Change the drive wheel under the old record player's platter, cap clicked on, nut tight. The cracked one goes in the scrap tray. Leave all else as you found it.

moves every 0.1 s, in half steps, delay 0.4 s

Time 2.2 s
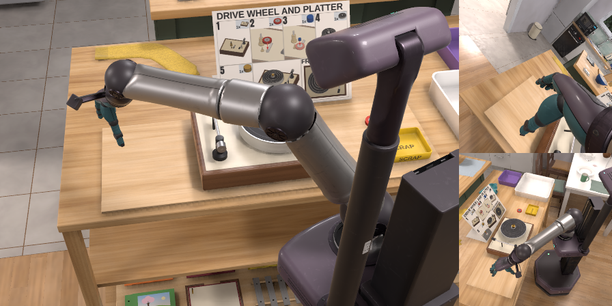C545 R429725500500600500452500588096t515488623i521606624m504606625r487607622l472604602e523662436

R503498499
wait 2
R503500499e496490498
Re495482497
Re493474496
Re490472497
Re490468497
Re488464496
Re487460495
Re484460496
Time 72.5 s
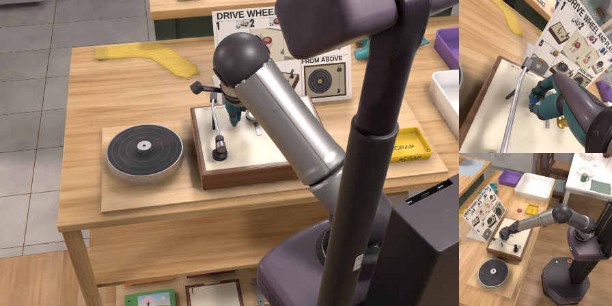C545 R503759543500600500512500599006t515537624i524558625m506559625r490543556l478542551e503647451

hold
hold
Rt501506499i499497500m500497499
R503500499t500500501i500500501m500499500
Rt500498500i500502500m500502500
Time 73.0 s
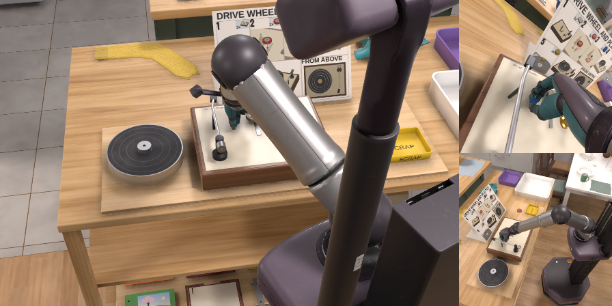C545 R503760543500600500512500599006t515537623i524557625m506559625r490543556l478542550e503648451

R503498499t500496500i500505500m500504500
R504492497t500489500i501512500m500511500r500499502l500499501
R504482497t501475499i500524499m500522499r500497504l500498505
R504462497t501480500m500517500r500499505l500499504
R503442499t500489500i499510500m500508500r500499503l501498504
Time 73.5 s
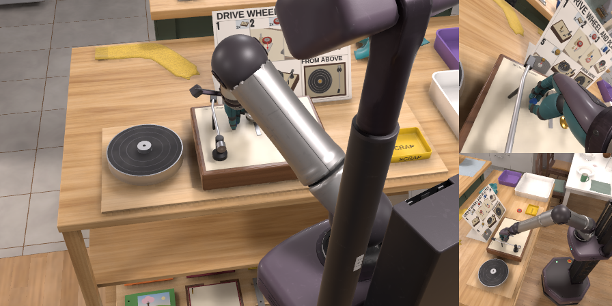C545 R502760543500600500512500599009t514535624i524558625m506561625r490543556l478542551e503647452

R504424500r500500502l501499504e513468468
R511420506r500500502l501499504e516468470
R525434513i500499500r500500502e525472486
R542458523r500500502e534480509
R559494529r500500502l500500501e540492535
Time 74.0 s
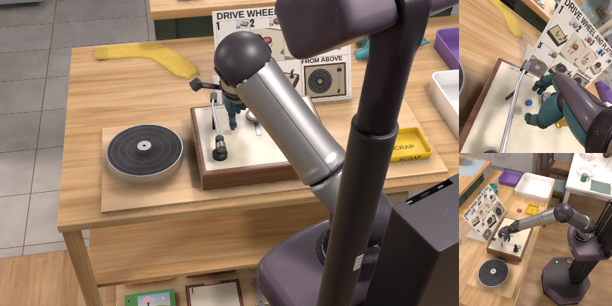C545 R503752543500600500512500599053t515513624i523581625m506581625r490541561l479539556e505643448

R566522533r500500502
R559538529
R545542522r500499501
R526534514r500499501
R514524508
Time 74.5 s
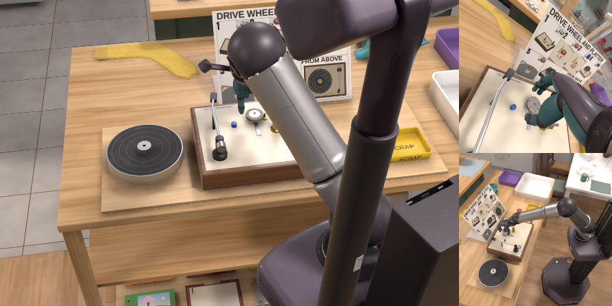C545 R510744547500600500512500599052t514513624i523580625m506580625r490541564l479539559e510639448

R506514501
hold
hold
hold
R501504498t501494500i500506500m501506500
